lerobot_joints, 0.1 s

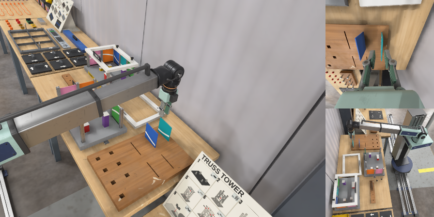R joints 102 98 221 221 0 -99 -94, -133 -873 152, 0 1 -100, -14 -99 -1, 24. Torso joints 604. Base. Camera -575 -186 805, 44 -66 -61, -75 -64 15
{"j1.pos": 101.8, "j2.pos": 98.4, "j3.pos": 221.4, "j4.pos": 221.0, "j5.pos": 0.2, "j6.pos": -98.7, "j7.pos": -93.9, "grip.pos": 25, "t1.pos": 603.6, "forward.pos": 0.0, "left.pos": 0.0, "turn_left.pos": 0.0}

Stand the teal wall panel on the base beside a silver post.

{"j1.pos": 102.9, "j2.pos": 96.9, "j3.pos": 222.8, "j4.pos": 222.4, "j5.pos": 0.0, "j6.pos": -96.8, "j7.pos": -91.5, "grip.pos": 25, "t1.pos": 603.6, "forward.pos": 0.0, "left.pos": 0.0, "turn_left.pos": 0.0}
